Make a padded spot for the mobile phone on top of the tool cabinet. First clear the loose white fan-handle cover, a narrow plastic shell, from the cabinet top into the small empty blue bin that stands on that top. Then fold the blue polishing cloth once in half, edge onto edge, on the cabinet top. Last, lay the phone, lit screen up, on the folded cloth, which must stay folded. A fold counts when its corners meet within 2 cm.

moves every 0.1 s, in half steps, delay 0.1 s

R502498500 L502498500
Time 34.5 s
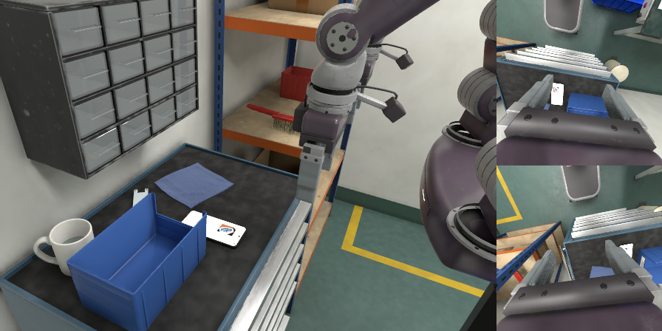C532 R567585444501600500458501409094e623488439 L532586370500600499457499410094e587487356

R502502500 L502502500
R502514500e500516500 L502514500e500516500
R502530500e502532500 L502528498e502532498
R502540498e500542500 L502540498e502542500
R502550498e496542501 L502550500e496544501
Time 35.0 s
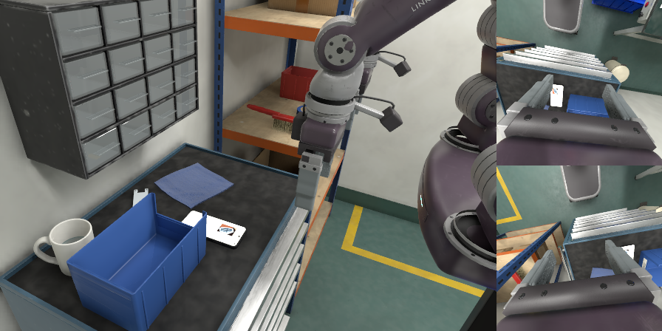C532 R567590444501600500458501409094e623491439 L532590370500600499457500410094e587491356

R502548500e496542501 L502548500e496542501
R502544500e498542500 L502544500e498540502
R502540500e500542500 L502540500e500540500
R502538500e502540500 L502538500e502540500
R502538500e502540500 L502538500e502540500
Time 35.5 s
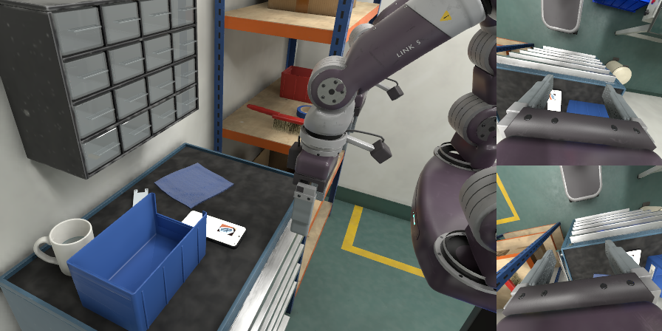C532 R567603444501600500458501409094e622503439 L532603370500600499457500410094e586502356

R502538500e502540500 L502538498e502540500
R502538500e502540500 L502538498e502540500
R502536500e502540500 L502536500e502540500
R502530498e506540499 L502530500e506540499
R502518498e506530499 L502518500e509530498
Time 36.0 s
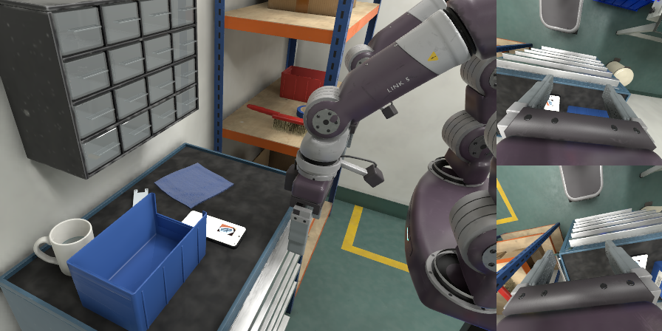C532 R567614444501600500458501409094e622514439 L533614370500600499457500410094e586513356

hold
R502500500
hold
hold
hold
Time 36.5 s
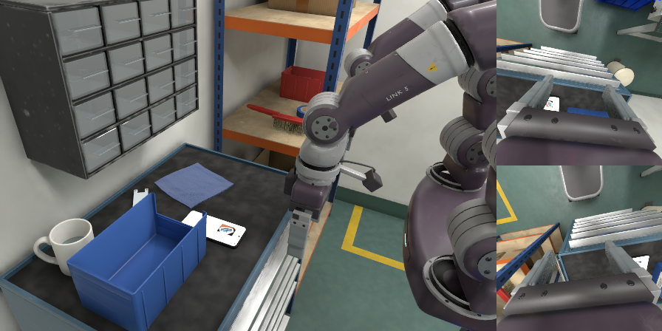C532 R567615444501600500458501409094e623518439 L533615370500600499457499410094e587517356

L465496527504498511487
L428492556507496522475
L415492567511496525500
L415492567511496525487
L413490567510494527500
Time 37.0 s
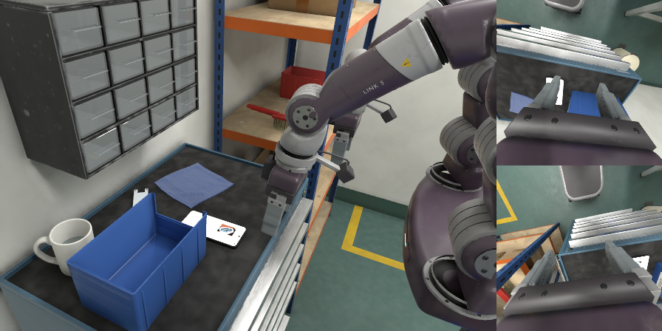C532 R567615444501600500458501409094e623518439 L518614381486599504460498408057e582519359

L416490565510494527488
L416492565510496527500
L414494565512496527491
L414500565511496525500
L417508561509496525493
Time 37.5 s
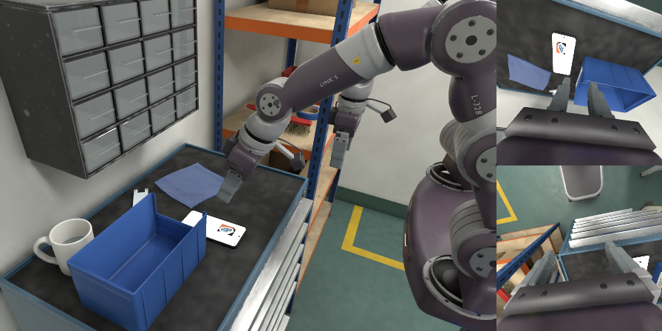C532 R567615444501600500458501409094e623518439 L494613399463592512465498406035e571523366

L417518559509496525500
L419526558509496523500
L422536554510496521500
L423544550508498518500
L426548549507498516500
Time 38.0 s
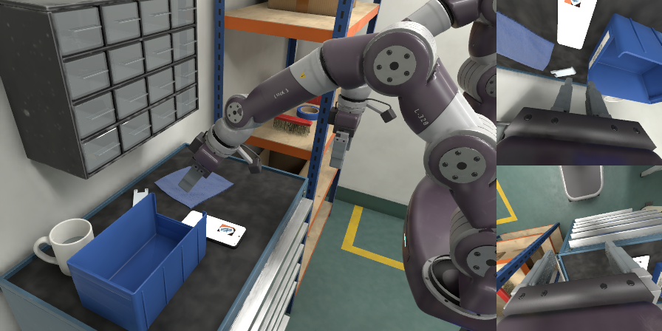C532 R567615444501600500458501409094e623518439 L471621415447583516468498405028e556534376

L428552547507498516500
L428556545507498516500
L429554544507498516500
L429552544505498515500
L431552544505498515500
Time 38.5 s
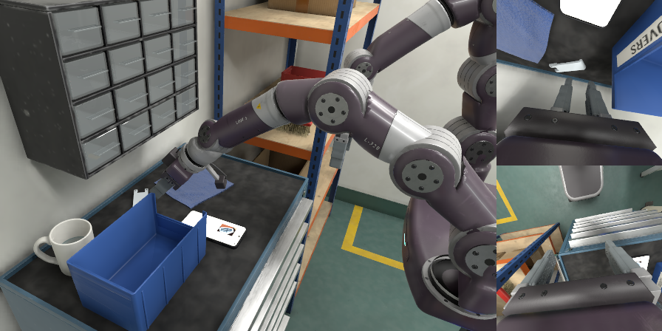C532 R567615444501600500458501409094e623518439 L451636427437575519470499404028e542555386

L440544538505498513500
L455532529506498512500
L474518517
L490506508
hold
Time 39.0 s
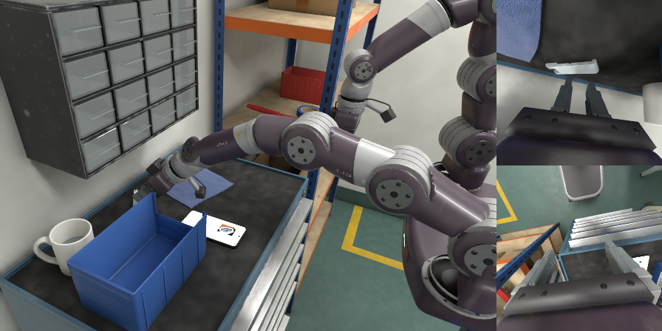C532 R567615444501600500458501409094e624518439 L439646435431569520472500404028e534576391

hold
hold
hold
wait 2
L504496499
hold
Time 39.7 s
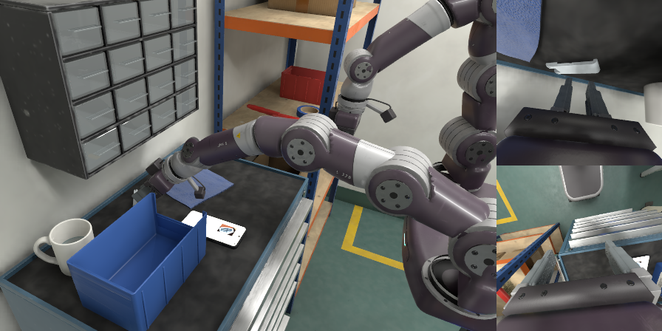C532 R567615444501600500458501409094e623518439 L439646435431569521472500404028e534577391

hold
hold
L502512502
L501524506
L497524505500500502500
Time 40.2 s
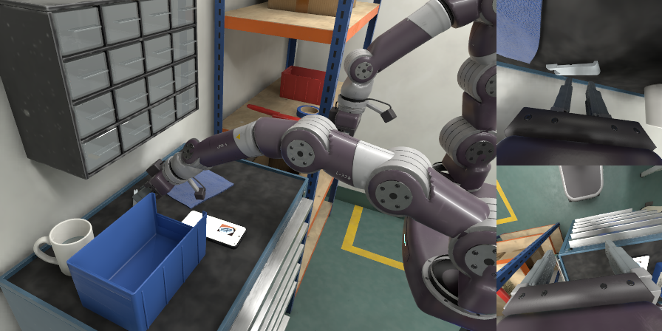C532 R567615444501600500458501409094e623518439 L439648436431569520472500404028e534578392

L495520503
hold
L502500498
hold
L502498498
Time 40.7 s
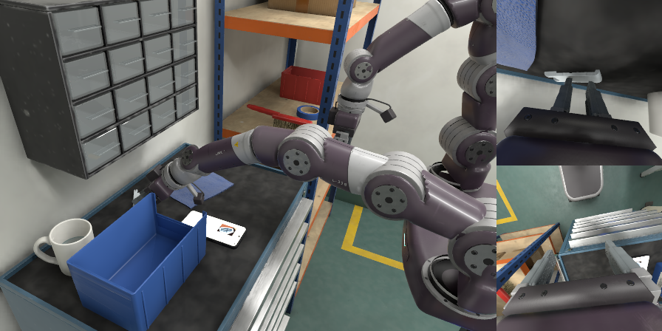C532 R567615444501600500458501409094e623518439 L438652437430569520472500404028e533583392

hold
hold
L502500498
L502504498
hold
hold
